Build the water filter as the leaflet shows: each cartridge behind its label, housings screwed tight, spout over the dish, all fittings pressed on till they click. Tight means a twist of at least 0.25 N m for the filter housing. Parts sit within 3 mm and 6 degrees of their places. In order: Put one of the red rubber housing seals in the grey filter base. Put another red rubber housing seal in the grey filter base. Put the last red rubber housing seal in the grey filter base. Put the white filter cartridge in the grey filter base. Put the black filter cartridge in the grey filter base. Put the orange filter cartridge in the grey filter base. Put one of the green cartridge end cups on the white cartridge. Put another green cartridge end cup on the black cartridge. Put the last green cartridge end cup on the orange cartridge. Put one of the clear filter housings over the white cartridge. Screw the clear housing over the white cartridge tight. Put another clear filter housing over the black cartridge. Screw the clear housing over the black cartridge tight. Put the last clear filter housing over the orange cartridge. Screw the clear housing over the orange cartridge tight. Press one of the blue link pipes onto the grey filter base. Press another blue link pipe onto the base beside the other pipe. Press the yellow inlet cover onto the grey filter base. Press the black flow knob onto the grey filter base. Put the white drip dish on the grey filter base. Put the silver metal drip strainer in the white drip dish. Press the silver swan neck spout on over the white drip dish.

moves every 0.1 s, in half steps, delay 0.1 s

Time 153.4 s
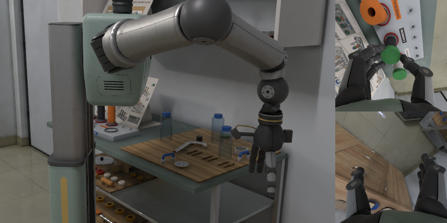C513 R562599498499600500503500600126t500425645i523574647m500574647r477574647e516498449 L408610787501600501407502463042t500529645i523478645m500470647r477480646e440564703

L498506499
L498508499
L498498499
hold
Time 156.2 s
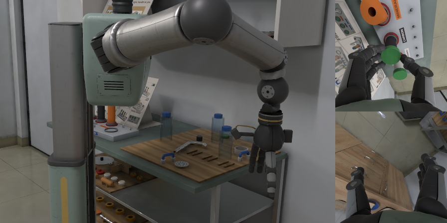C513 R562599498499600500503500600126t500425645i523574647m500574647r477574647e516498449 L408610787500600501407501463042t500530645i523479645m500470647r477480646e440564703

L500506497
L497506498
L497510498
L497512498
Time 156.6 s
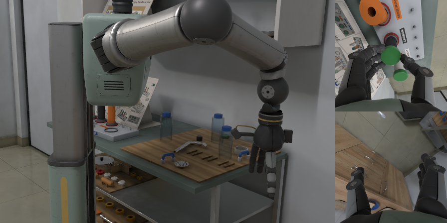C513 R562599498499600500503500600126t500425645i523574647m500574647r477574647e516498449 L408611787500600501407501463041t500530645i523478645m500470646r477480646e440564703

L497496498
hold
hold
hold
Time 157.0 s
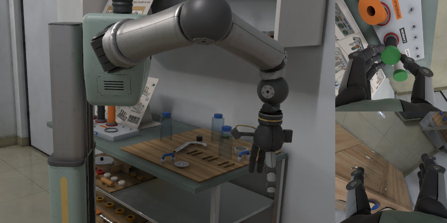C513 R562599498499600500503500600126t500425645i523574647m500574647r477574647e516498449 L408611787500600501407501463042t500530645i523478645m500470647r477480646e440564703

L498498499
hold
L498500499
hold
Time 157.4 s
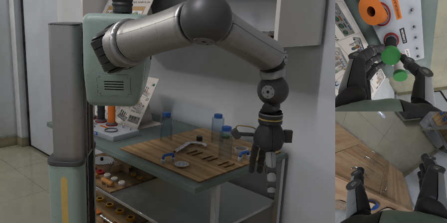C513 R562599498499600500503500600126t500425645i523574647m500574647r477574647e516498449 L408611787500600501407501463042t500530645i523478645m500470647r477480646e440564703

L498502496
L498502496
L498504499
L498504499
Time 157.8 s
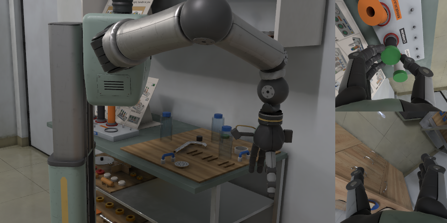C513 R562599498499600500503500600126t500425645i523574647m500574647r477574647e516498449 L408612787500600501407501463042t500530645i523478645m500470647r477480646e440565703

L497502498
L497502498
L498504499
hold
